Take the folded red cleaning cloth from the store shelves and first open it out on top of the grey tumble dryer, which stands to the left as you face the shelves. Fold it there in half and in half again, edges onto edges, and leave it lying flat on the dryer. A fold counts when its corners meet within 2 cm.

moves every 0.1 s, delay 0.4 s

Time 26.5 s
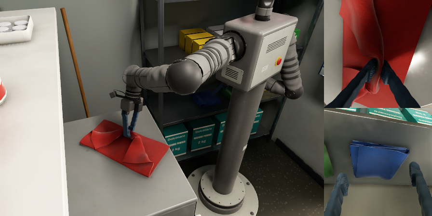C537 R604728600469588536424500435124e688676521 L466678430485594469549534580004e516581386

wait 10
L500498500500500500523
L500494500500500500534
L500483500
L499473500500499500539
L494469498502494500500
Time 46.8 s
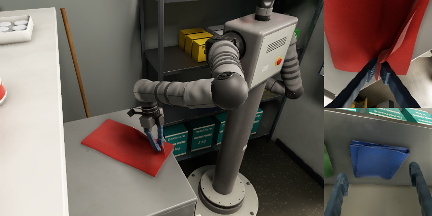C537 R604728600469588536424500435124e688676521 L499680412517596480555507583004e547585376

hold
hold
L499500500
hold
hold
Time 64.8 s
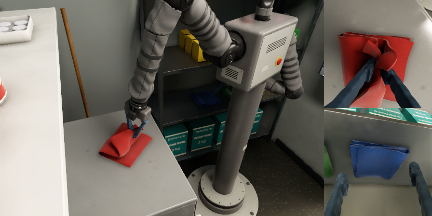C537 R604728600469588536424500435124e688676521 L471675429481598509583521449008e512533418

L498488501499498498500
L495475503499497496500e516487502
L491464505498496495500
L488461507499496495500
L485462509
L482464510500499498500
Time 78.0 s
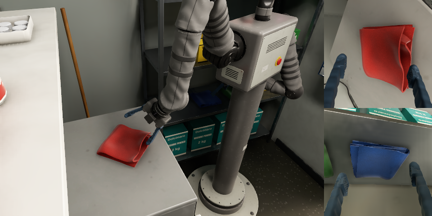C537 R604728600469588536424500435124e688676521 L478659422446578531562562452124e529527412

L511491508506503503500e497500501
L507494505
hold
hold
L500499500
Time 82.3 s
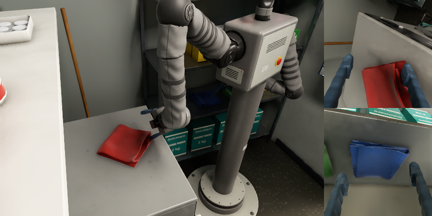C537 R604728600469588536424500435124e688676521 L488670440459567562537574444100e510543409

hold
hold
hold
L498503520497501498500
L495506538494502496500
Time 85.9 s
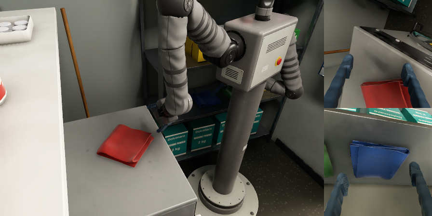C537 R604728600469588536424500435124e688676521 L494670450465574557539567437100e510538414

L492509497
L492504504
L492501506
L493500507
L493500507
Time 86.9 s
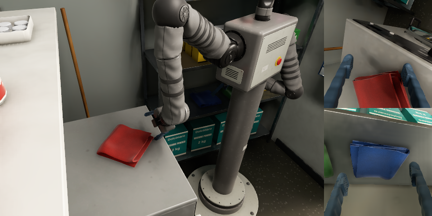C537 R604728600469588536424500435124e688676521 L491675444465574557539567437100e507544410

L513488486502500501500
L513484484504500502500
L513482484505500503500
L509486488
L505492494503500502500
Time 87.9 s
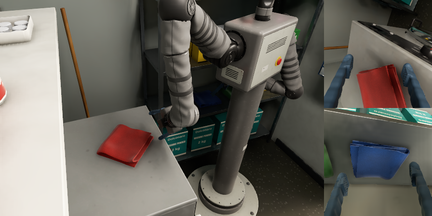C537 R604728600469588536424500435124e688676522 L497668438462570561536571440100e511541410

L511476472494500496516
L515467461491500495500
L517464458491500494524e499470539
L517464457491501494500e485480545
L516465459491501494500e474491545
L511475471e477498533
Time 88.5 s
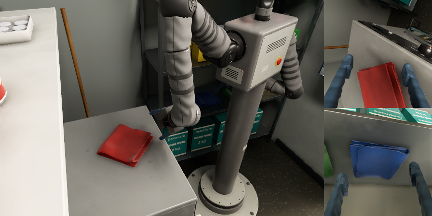C537 R604728600469588536424500435124e688676521 L498665434463571560537570439100e512537412

L506486484
L502495494499500499500
hold
hold
hold
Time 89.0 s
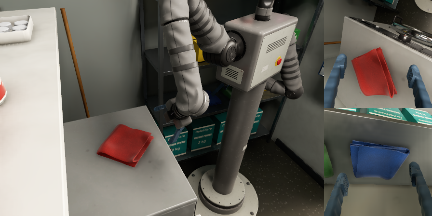C537 R604728600469588536424500435124e688676521 L505651418470581550542558430124e508529429

hold
hold
hold
hold
hold
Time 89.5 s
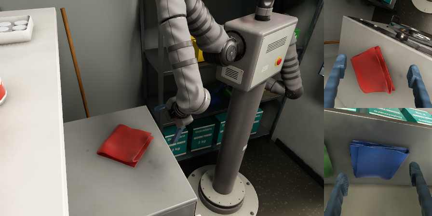C537 R604728600469588536424500435124e688676521 L505650416470582549543557430124e506529430

hold
hold
hold
hold
hold
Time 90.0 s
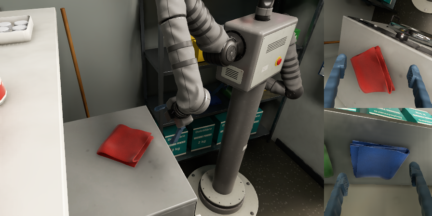C537 R604728600469588536424500435124e688676521 L505650416471582549543557430124e506529430

done
